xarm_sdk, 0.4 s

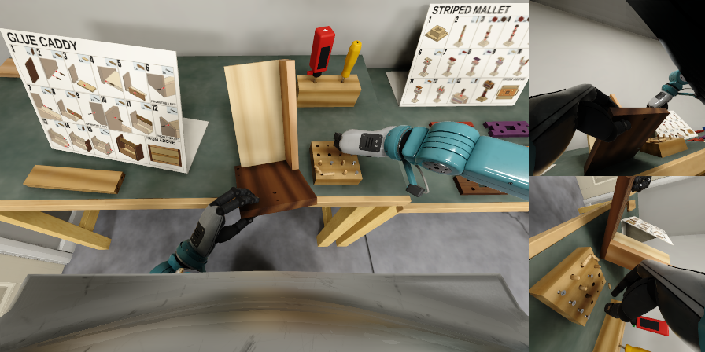R 468 -207 900, 64 -10 -76, 16 99 0, 8, tips 15 31 124, 15 63 125, 6 44 74. L 298 26 904, 52 -80 -30, -55 -4 -84, 11, tips 24 -37 123, 21 -63 126, 3 -63 126. Base. Head 0 62. Camera 125 0 1365, 47 0 -88, 0 -100 0
right.set_servo_cartesian([467.6, -207.2, 900.0, 179.9, 40.2, 170.7])
right.set_gripper_position(69)
right.move_thumb(14.8, 30.5, 124.0)
right.move_index(15.3, 62.6, 125.4)
right.move_middle(6.3, 44.1, 74.4)
left.set_servo_cartesian([297.6, 26.1, 904.3, -109.8, -27.3, -137.9])
left.set_gripper_position(97)
left.move_thumb(24.0, -37.5, 122.9)
left.move_index(21.0, -63.5, 125.9)
left.move_middle(3.4, -63.4, 126.1)
base.move(0.0, 0.0, 0.0)
head.move(-0.1, 61.9)

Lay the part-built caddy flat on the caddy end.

right.set_servo_cartesian([467.6, -207.3, 899.7, 179.9, 40.2, 170.7])
right.set_gripper_position(71)
right.move_thumb(14.8, 30.4, 124.0)
right.move_index(14.9, 63.2, 125.4)
right.move_middle(6.3, 44.0, 74.4)
left.set_servo_cartesian([280.1, 22.7, 874.2, -104.6, -18.3, -139.8])
left.set_gripper_position(0)
left.move_thumb(24.9, -77.5, 98.0)
left.move_index(19.5, -30.1, 109.0)
left.move_middle(4.8, -44.4, 117.2)
base.move(-0.1, -0.1, 0.0)
